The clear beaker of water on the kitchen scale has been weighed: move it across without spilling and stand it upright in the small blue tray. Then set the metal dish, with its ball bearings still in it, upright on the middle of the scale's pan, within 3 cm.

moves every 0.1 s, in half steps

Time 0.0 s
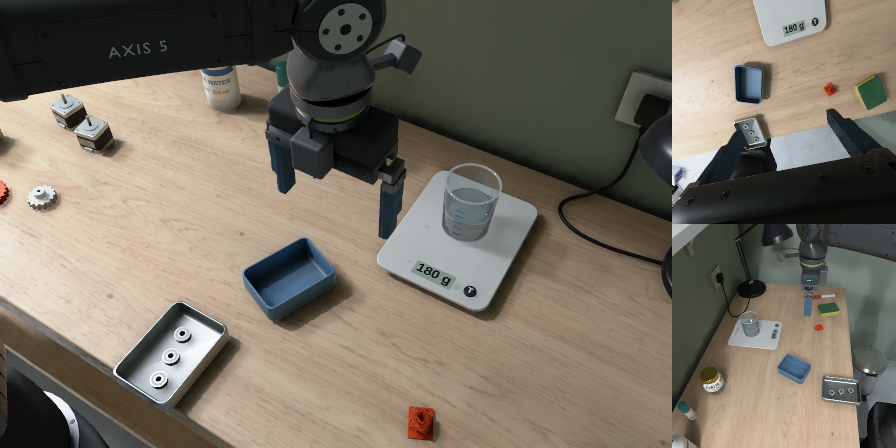C550 R500623359500600500585500448110

hold
R506504505500502500500
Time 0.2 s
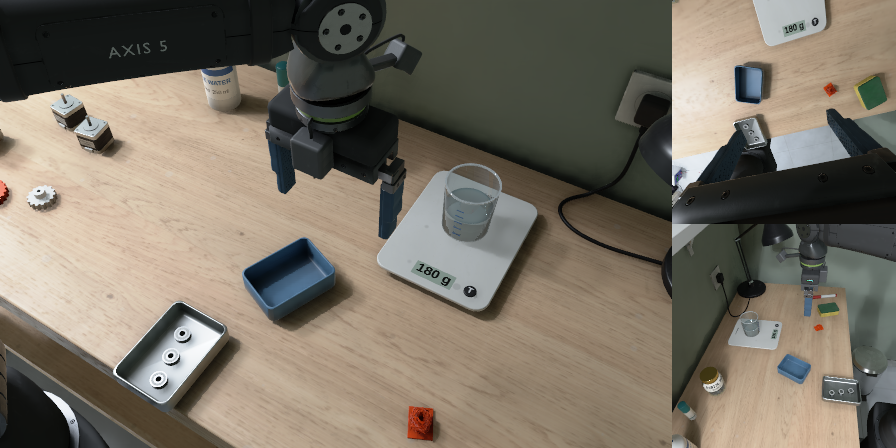C550 R500623359500600500585500447110

R518510517500504500500
R538520533500508500500
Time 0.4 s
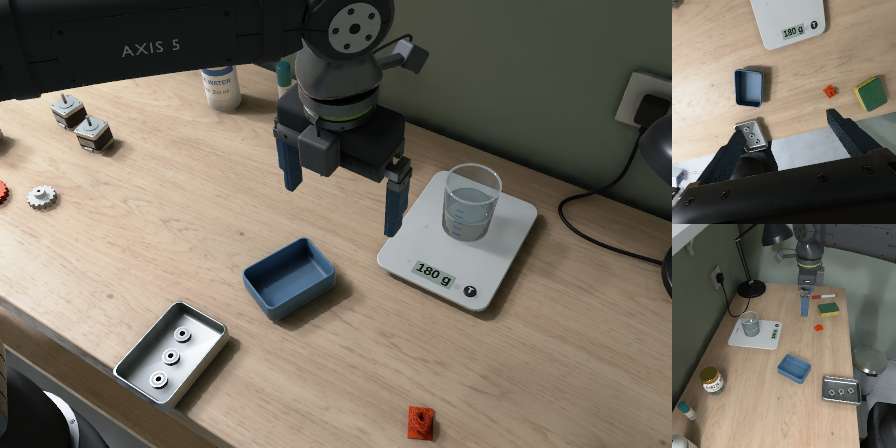C550 R502624362500600500584500446110

R554528549500514500500
R569536560500518500500
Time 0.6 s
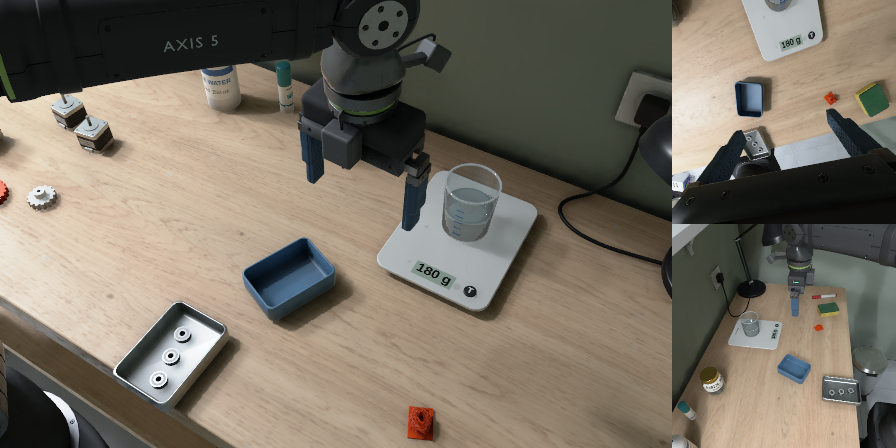C550 R509627367500600500581500441110

R576540568500518500500
R578542569500518500500
